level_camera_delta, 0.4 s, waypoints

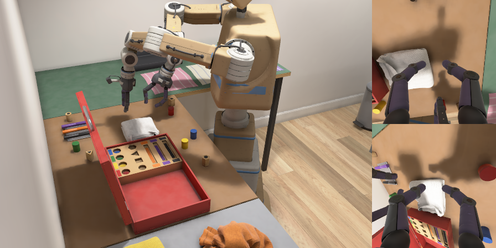R -144 814 1407, -43 90 -12, 89 44 12, 34, tips 0 -26 146, 0 25 146. L -261 810 1366, -16 99 -2, -27 -2 96, 34, tips 0 26 146, 0 -25 147. Base. Camera 905, 1 55 83, 100 -1 0

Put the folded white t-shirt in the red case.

R497505492478551489501t500500500i500500500 L502503489496495499501t500500500i500500500 B500500500
